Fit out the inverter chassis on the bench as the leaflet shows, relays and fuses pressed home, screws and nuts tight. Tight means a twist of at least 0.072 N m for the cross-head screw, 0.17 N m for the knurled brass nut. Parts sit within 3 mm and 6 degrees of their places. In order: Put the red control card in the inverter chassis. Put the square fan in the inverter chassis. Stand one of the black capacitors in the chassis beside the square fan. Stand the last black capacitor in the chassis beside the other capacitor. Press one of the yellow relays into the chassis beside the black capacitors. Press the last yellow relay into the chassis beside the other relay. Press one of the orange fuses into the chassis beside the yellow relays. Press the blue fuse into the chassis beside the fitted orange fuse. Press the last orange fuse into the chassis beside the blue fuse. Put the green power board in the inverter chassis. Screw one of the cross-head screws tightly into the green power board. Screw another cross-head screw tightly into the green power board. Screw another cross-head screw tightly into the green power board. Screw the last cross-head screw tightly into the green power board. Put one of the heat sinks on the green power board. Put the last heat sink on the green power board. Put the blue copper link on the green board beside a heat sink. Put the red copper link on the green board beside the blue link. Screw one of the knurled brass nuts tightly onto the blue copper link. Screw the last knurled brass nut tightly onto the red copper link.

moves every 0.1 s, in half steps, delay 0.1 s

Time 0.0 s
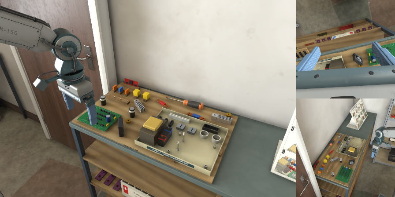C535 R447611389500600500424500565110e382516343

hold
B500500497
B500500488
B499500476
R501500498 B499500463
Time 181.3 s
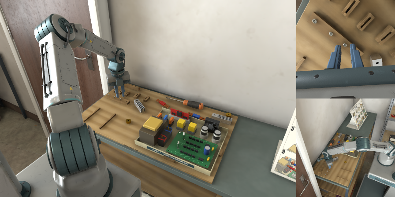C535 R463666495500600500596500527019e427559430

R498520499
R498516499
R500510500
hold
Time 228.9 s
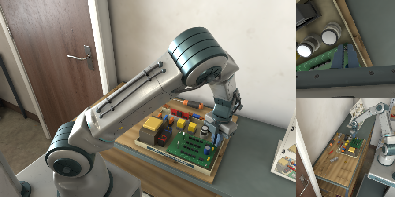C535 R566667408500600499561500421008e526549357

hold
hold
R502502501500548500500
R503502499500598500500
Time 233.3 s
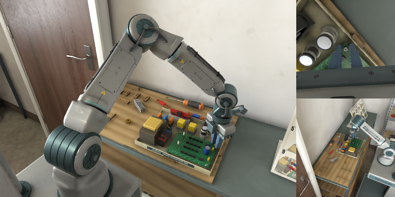C535 R566667408500600499547499412016e495558420

R498496499502382501500
R500500500502380501500
R501500498500380500500
R500500500500380500500
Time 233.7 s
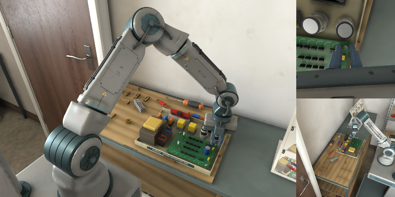C535 R566666408500600500600500492016e500549410

R499500502502382501500
R500498500502382501500
R500498500500380500500
R500500500500380500500
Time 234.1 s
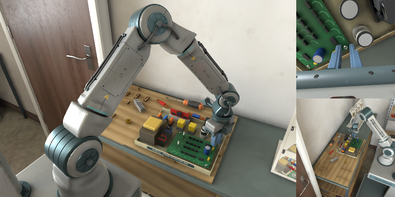C535 R566666408500600500576500565016e503546403

R500500500500382500500
R500500500500382500500
R500500500502380501500
R500500500501380503500
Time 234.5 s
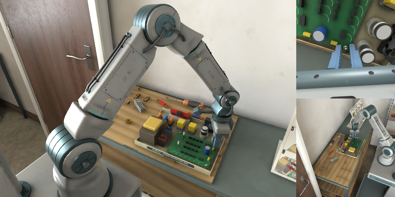C535 R565666408500600500497500600016e507543395

R501500498500382500500
R500500500500382500500
R498500499500380500500
R500500500500380500500
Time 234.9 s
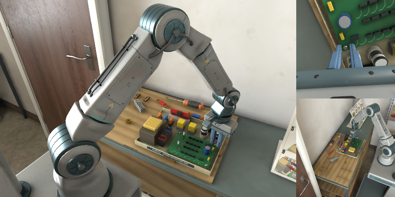C535 R565666407499600500414500551016e512542384

R500500500502382501500
R500500500502382501500
R500500500500380500500e515504467
R500500500500380500500
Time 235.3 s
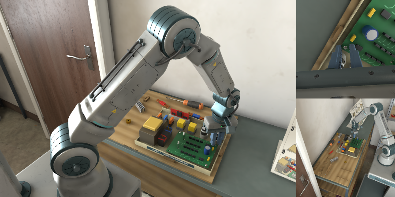C535 R565666407499600500406499465016e516542375

R499500502500382500500
R499500497500382500500
R498500499500380500500
R500502500502380501500
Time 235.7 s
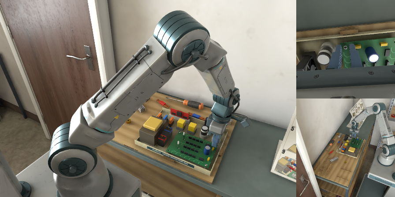C535 R566666407500600499458499409016e519544369

R500504500502382501500
R501508498500382500500
R502510501500390500500
R499506502502430501500
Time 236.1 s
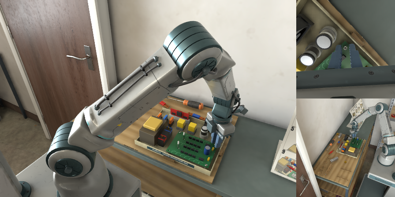C535 R566667408500600499544499410016e524547360

R500502500
R500500500500496500500
hold
R500500500500500500484
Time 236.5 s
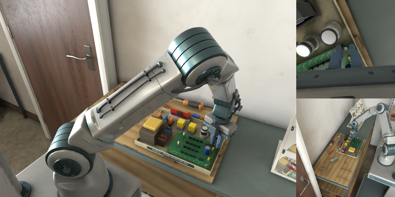C535 R566668408500600499562500421016e526549357

hold
hold
hold
R498500499500510500500
R498500499500550500500
